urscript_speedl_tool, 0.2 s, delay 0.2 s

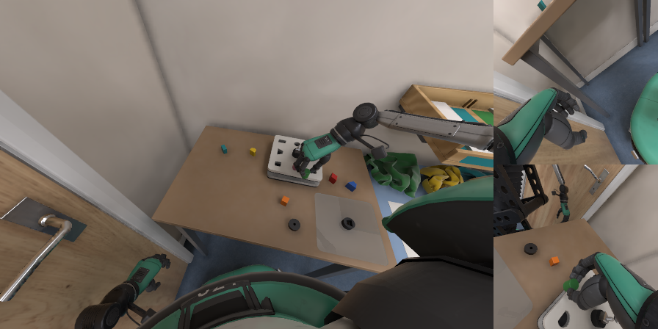R 213 440 331, 0 100 1, -99 0 -16, 16, tips 15 31 124, 23 63 125, 6 63 125, -10 40 59, -21 40 53. L -289 708 62, -1 100 0, -21 -1 -98, 40, tips 15 -19 125, 21 -74 125, 4 -74 125, -12 -75 122, -27 -77 109. Base. Camera 1353, 1 78 63, 100 -2 0

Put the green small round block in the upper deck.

speedl(in_tool([-0.250, -0.037, -0.086, -0.01, -0.01, 0.57]), a=5) # right
rq_move(252) # right
set_thumb([0.001, 0.016, -0.010]) # right
set_index([0.001, -0.003, -0.006]) # right
set_middle([-0.002, -0.005, -0.005]) # right
set_ring([0.000, 0.004, -0.005]) # right
set_little([0.000, 0.000, 0.000]) # right
speedl(in_tool([0.000, 0.000, 0.000, 0.00, 0.00, 0.00]), a=5) # left
rq_move(148) # left
set_thumb([0.000, 0.000, 0.000]) # left
set_index([0.000, 0.000, 0.000]) # left
set_middle([0.000, 0.000, 0.000]) # left
set_ring([0.000, 0.000, 0.000]) # left
set_little([0.000, 0.000, 0.000]) # left
set_base([0.000, 0.000, 0.00])
